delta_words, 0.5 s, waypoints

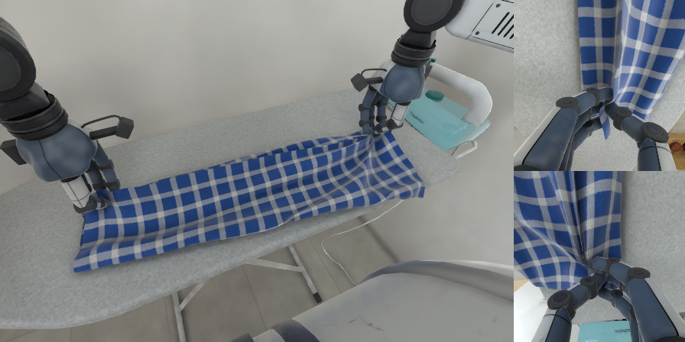R 264 327 417, 1 100 -1, -29 1 96, 0, tips 0 -1 144, 23 0 145, 0 16 147, -23 3 143. L -265 328 237, -1 100 1, 35 1 -94, 0, tips 0 16 143, 23 9 142, 0 -1 146, -23 4 142. Camera 1263, 0 75 66, 100 0 0

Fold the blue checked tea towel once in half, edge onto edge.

R right 11 up 65 near 7 tipaway 6 ccw 2 tipleft 2t500516490i500495497m500487496r500499499 L right 12 up 65 near 15 tipaway 6 ccw 1 tipleft 2t500490496i500501500m500510496r500500501
